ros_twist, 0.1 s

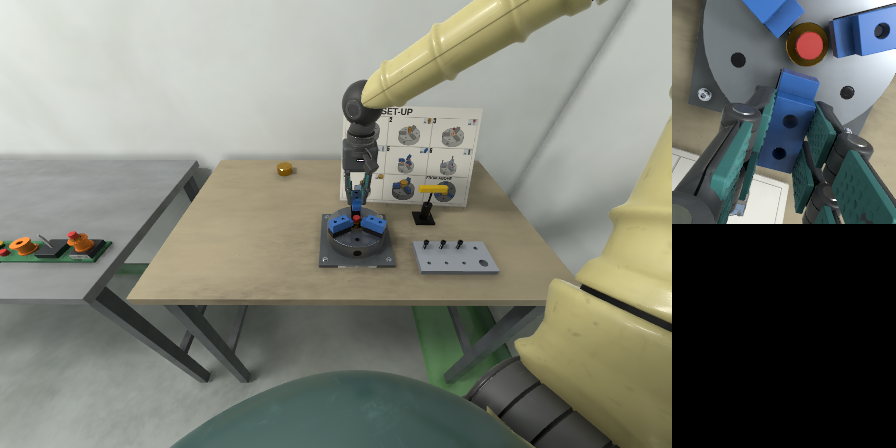R 606 -272 123, 0 0 -100, 36 93 0, 24. Base. Head -21 44. Camera 127 -30 523, 67 -26 -69, -36 -93 0

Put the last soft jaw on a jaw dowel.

twist: {linear: {x: 0.000, y: 0.002, z: -0.016}, angular: {x: 0.00, y: 0.00, z: 0.00}}
gripper: {position: 0.000}
cmd_vel: {linear: {x: 0.000, y: 0.000}, angular: {z: 0.00}}
head: {pan: 0.00, tilt: 0.00}
